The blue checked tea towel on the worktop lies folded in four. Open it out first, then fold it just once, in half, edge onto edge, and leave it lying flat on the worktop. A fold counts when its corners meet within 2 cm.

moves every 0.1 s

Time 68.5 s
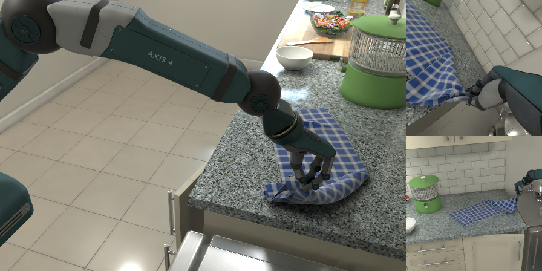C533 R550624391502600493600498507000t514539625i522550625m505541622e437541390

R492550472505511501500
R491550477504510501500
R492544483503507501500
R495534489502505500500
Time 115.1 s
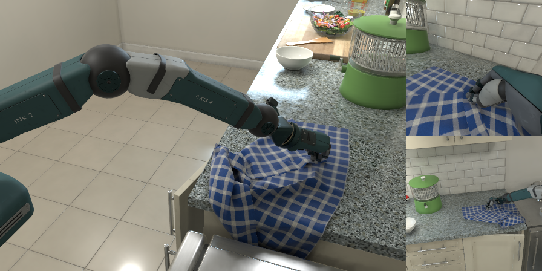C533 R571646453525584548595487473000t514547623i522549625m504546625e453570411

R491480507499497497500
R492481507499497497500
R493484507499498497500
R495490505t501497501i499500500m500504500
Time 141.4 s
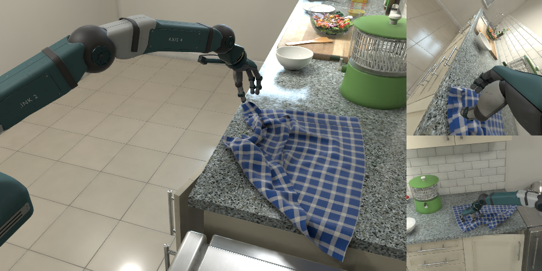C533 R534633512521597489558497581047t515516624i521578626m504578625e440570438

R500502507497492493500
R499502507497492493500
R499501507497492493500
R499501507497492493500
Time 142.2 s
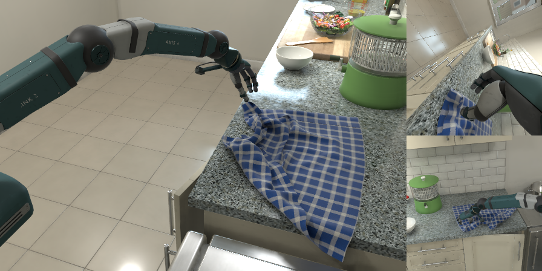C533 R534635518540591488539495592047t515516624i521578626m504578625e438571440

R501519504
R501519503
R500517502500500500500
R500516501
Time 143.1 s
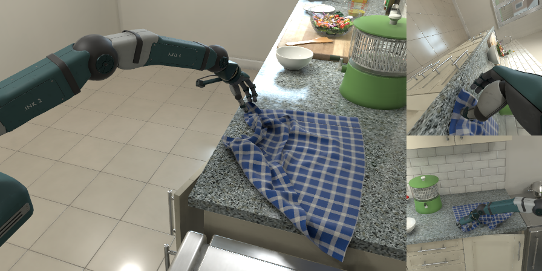C533 R535645519541590488538495593047t515516624i521578626m504578625e440576442

hold
Ri500494500m500495500
Rt500504500i500494500m500495500
Rt500503500i500494500m500495500
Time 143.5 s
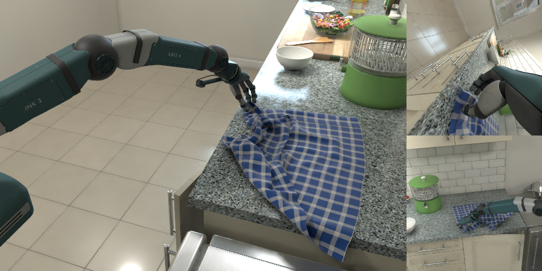C533 R535645519541590488538495593033t515522624i521570626m504571625e440576442

Rt500503500i500494500m500495500
Rt500503500i500494500m500495500
Rt500503500i500494500m500495500
Rt500504500i500494500m500495500
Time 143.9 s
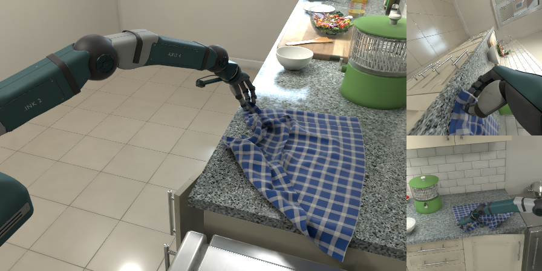C533 R535645519541590488538495593023t515525624i521562626m504565625e440576442

Rt500504500i500494500m500495500
Rt500504500i500494500m500495500
Rt500504500i500494500m500495500
Rt500504500i500493500m500494500
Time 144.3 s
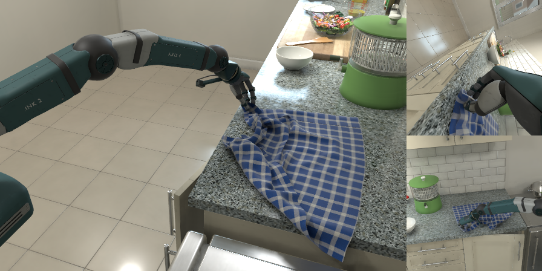C533 R535645519541590488538495593012t516530624i521555626m504558626e440576442

Rt500504500i500493499m500494500
Rt500505500i500492498m500494500
Rt500505500m500494499
Rt500506500m500494500
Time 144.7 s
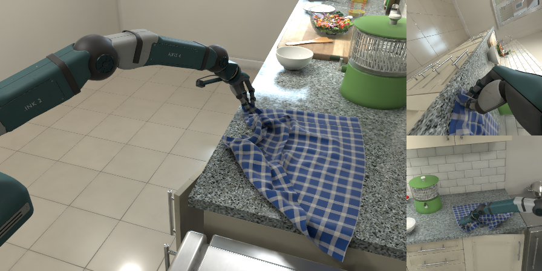C533 R535645519541590488538495593005t515532625i522551626m504552626e440576442

Rt500503500m500494500
Rt500509498i499494498m500498499
Rt501515495i498490496m500496497
Rt501520494i498488495m501495496
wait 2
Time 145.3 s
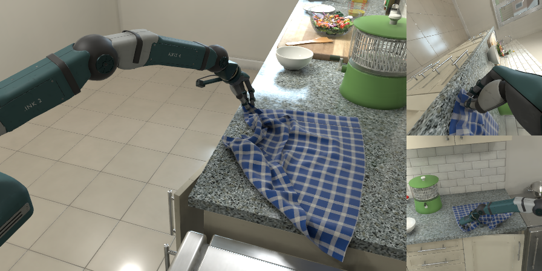C533 R535645519541590488538495593002t515533625i521551626m505550625e440576442

hold
Rt502527489i497481491m500491495
Rt505540480i496473485m500487492
Rt505543476i495470483m501485491
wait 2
Rt506543477
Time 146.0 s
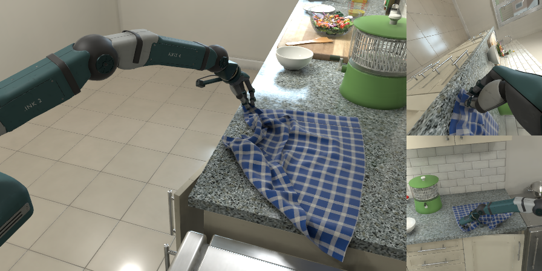C533 R535645519541590488538495593000t515535625i522550626m503549625e440576442

R499498501t506543476
R499490507501500500500
R499481513502501501500
R500476518504501501500
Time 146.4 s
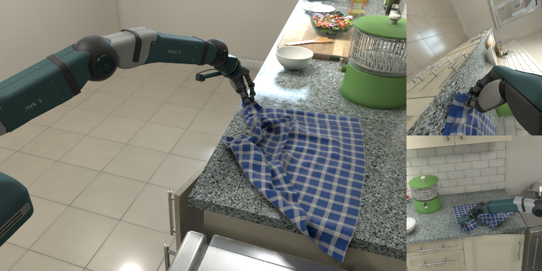C533 R534640523541591489538494592000t515535625i522550626m503549625e439577443

R501476520505502500500
R500480523506501498500
R497487525508501497500
R495494527509500496500
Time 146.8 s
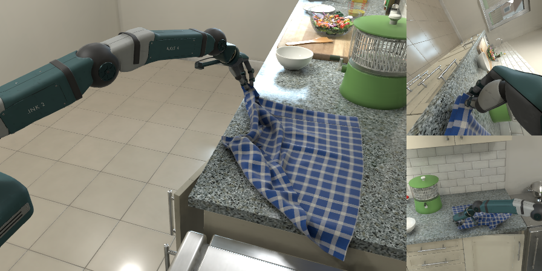C533 R534633532543590497539484591000t515535625i522550626m503549625e439582446

R495501528510500495500
R495509528510499495500
R494516527509499496500
R493519523508499497500
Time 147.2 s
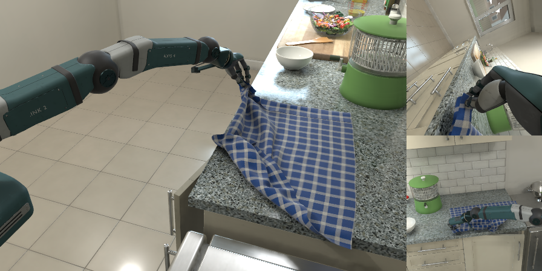C533 R532637544548587509537471588000t515535625i522550626m503549625e437588449

R493519518507499497500m502485491
R495512510
hold
R500500501
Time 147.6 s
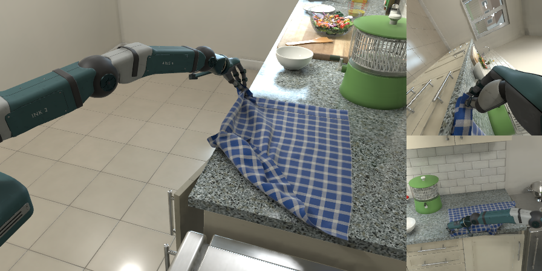C533 R531641547550586513536466587000t515535625i522550626m504549625e436591451

hold
hold
hold
R501505497500501501500
R502510494499501502500
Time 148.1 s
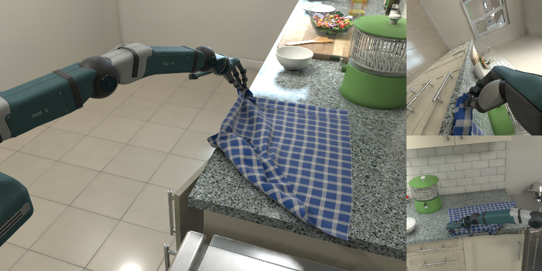C533 R531641547549586513537466587000t515535625i522550626m504549625e437592451

R503513492498501502500
R503510493
R502506495499501501500
hold
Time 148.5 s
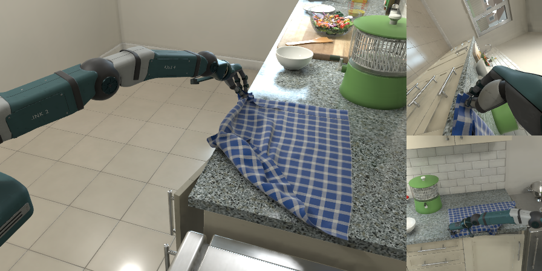C533 R532646544548587511538469587000t515535625i522550626m504549625e437593450

hold
R500500500
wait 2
Rt505540478i496473484m501487492
Rt503522491i498490495m500501498
Rt500493499i500516500m500517500
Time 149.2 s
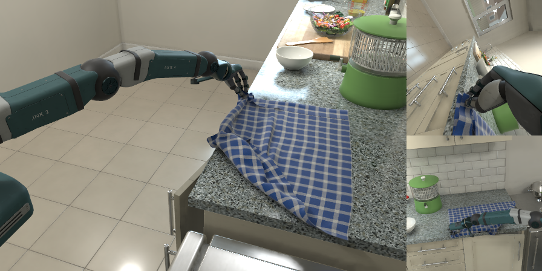C533 R532646544547588510539469587002t515536624i521553626m504553625e437593450

Rt500478500i499526500m500530501
Rt500474500i499525499m500527499
Rt500481500i500519499m500516499
Rt500494500i500507499m500504499
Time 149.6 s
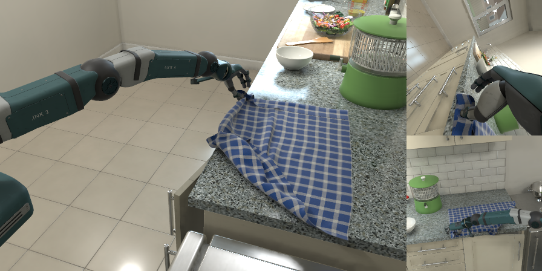C533 R532646544547588510539469587053t515513624i521580625m504581625e437593450

hold
hold
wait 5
R499488496t500491500i500509500m500509500
R498476491500501500500t500480500i500520500m500521500
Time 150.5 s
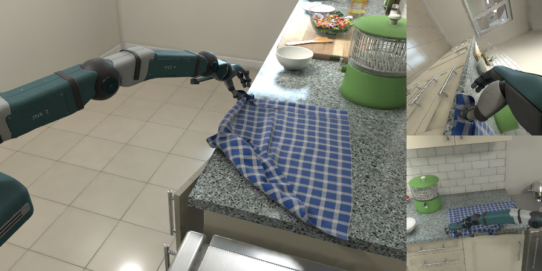C533 R532645544547588510539469587056t515512624i521582625m504582625e437591450

R500468483501503502500t500479499i500519500m500522500
R504472478502506505500i500511500
R510480475504509509500t500494499i500505500
R514488474506512511500
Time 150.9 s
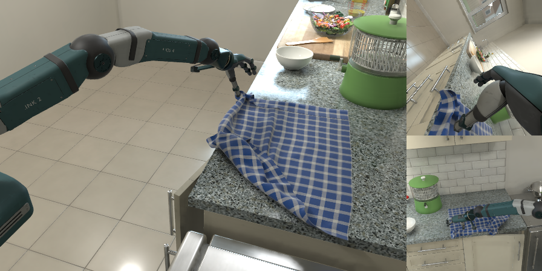C533 R533634536543590510547469582096t515491624i521602625m504604625e437577445

R516494474506513513500
R517497475506514513500
R518497474507514512500
R519496473507514511500
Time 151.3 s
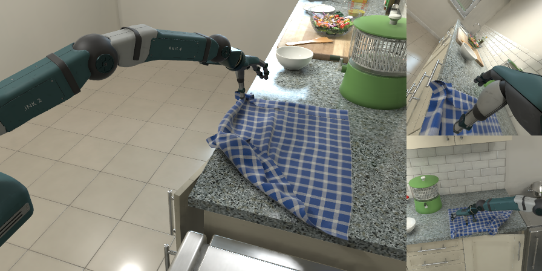C533 R539632525528595512567472569096t515490624i521603625m504604625e440576441

R518494473507514511500
R517494473506514511500
R517495472507515511500
R517496472507515511500
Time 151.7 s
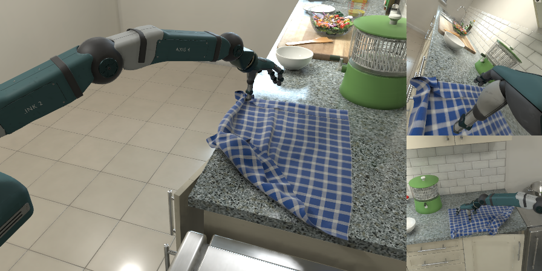C533 R545630515516597517583478551096t515490624i521603625m504604625e444576437

R517497472507515510500
R515499473507514509500
R515501473507513507500
R514502476508512505500
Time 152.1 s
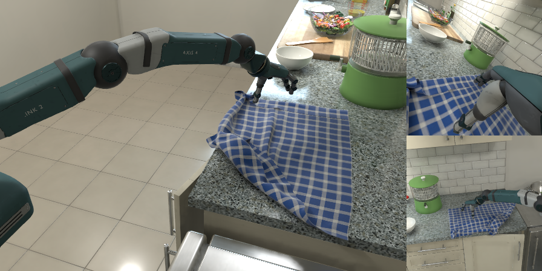C533 R551629504507597525594485531096t515490624i521603625m504604625e447577433

R513504478508512503500
R510505480508511503500
R509505481508510501500
R509506484508509500500
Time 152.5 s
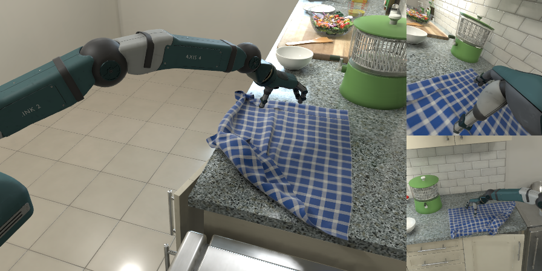C533 R556631496508593535598486514096t515490624i521603625m504604625e448573429

R509507485507508500500
R509506485507508500500
R508505484508508500500
R507505484508508500500
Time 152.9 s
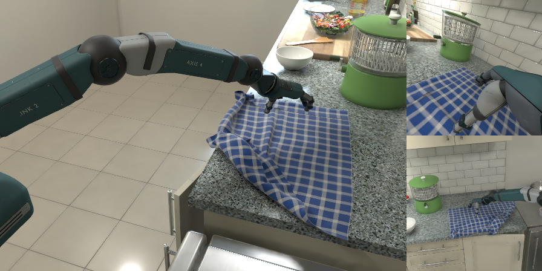C533 R560633491513589544599486501096t515490624i521603625m504604625e448571426

R508506485508508500500
R508506485508508500500
R508506485508508500500
R507506485508508500500
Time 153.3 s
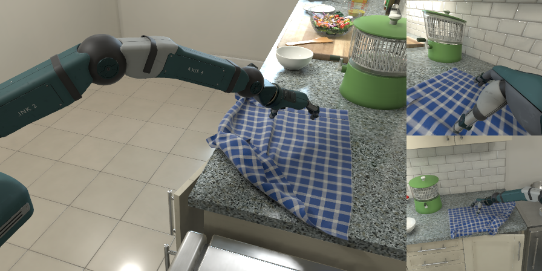C533 R563636485518584552598486488096t515490624i521603625m504604625e449570423

R508507485508508500500
R508507485509508500500
R509507485509508500500
R509508485508507499500
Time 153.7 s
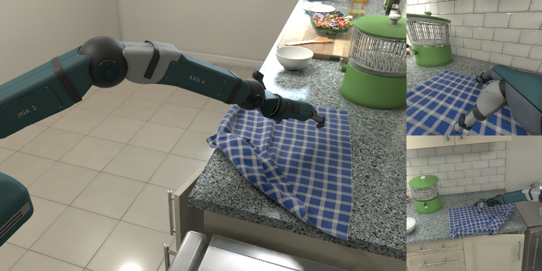C533 R566638480524577559596489475096t515490624i521603625m504604625e450570421

R509508484508507499500
R507508484509507500500
R506507486508507500500
R505506487507506499500
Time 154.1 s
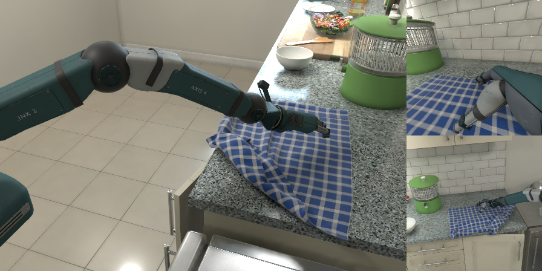C533 R570641474530569565593492465096t515490624i521603625m504604625e452572419

hold
R501501497502501500500
hold
hold
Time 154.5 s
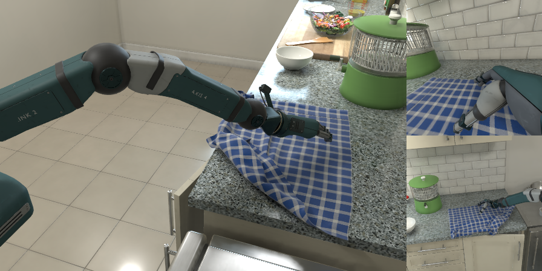C533 R571642472533566567592493462096t515490624i521603625m504604625e452572418

R499506499500500500500
R499512500
R499514500
R499511500
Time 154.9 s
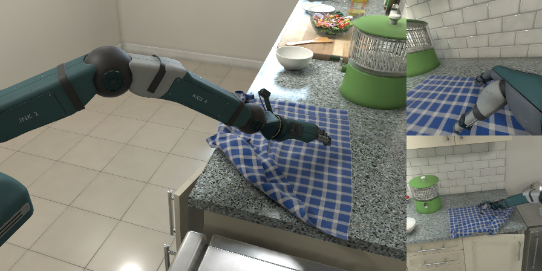C533 R570645472533566567592493462096t515490624i521603625m504604625e453574418

R499507500
R499503500
hold
hold
